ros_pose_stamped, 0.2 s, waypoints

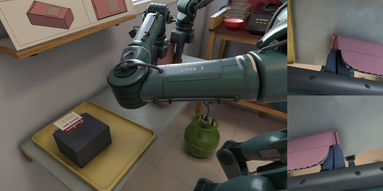R 468 -63 131, 10 0 -99, 1 -100 0, 2. L 468 121 132, 10 0 -100, 1 -100 0, 2. Base. Camera 68 621 475, 54 -61 -58, -76 -65 -2
right_pose: {position: {x: 0.4684, y: -0.0634, z: 0.1315}, orientation: {x: 0.999, y: 0.005, z: 0.051, w: 0.000}}
right_gripper: {position: 0.0018}
left_pose: {position: {x: 0.4676, y: 0.1209, z: 0.1315}, orientation: {x: -0.999, y: -0.003, z: -0.049, w: 0.000}}
left_gripper: {position: 0.0018}
base: {forward: 0.0000, left: 0.0000, turn_left: 0.000}

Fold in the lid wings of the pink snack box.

right_pose: {position: {x: 0.4684, y: -0.0616, z: 0.1315}, orientation: {x: 0.998, y: -0.043, z: 0.052, w: -0.002}}
right_gripper: {position: 0.0000}
left_pose: {position: {x: 0.4674, y: 0.1187, z: 0.1315}, orientation: {x: -0.998, y: -0.048, z: -0.048, w: -0.002}}
left_gripper: {position: 0.0000}
